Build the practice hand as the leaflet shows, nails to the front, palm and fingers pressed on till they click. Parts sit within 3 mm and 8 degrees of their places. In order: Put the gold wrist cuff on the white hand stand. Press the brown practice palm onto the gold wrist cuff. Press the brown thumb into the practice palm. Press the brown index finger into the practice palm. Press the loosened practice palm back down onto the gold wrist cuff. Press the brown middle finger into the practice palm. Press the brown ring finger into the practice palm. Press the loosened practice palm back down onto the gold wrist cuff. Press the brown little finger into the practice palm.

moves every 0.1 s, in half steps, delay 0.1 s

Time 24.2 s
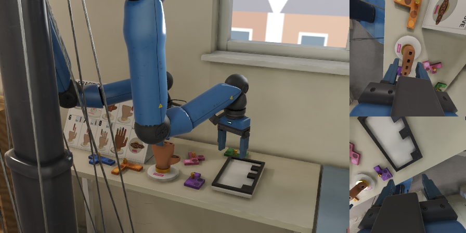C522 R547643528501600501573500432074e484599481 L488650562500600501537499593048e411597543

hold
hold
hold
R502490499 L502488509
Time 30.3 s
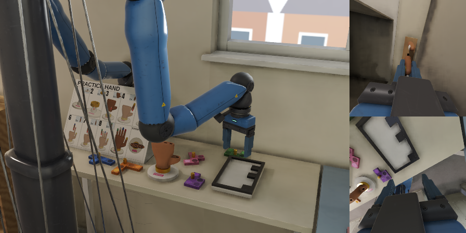C522 R551642528500600500571500429074e487598483 L441663660495600504540499592017e414581588

L509392476
L520396470
L538412458
L560434447
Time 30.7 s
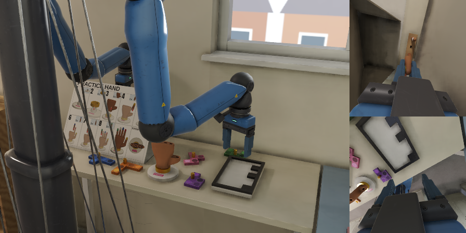C522 R551642528501600500571500429074e487598483 L443641654495600504540498592017e412586580

L581462441
L597484439
L602496442
L602502445
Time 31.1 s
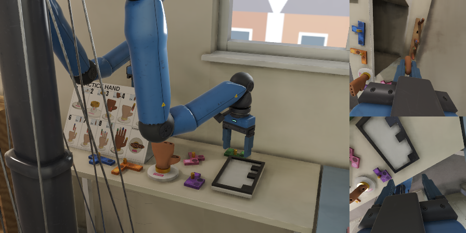C522 R551642528501600500571500429074e487598483 L460631642494600504540499592017e418587576

L602500445
L599494445
L602492445
L607494446
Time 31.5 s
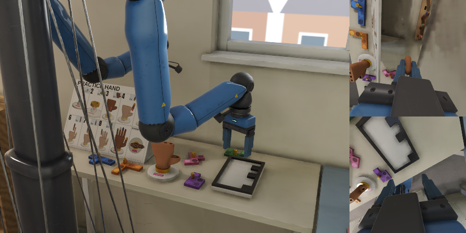C522 R551642528501600500571500429074e487598483 L482631629494600504540499592017e429584573

L608492447
L606490447
L603492444
L597496439
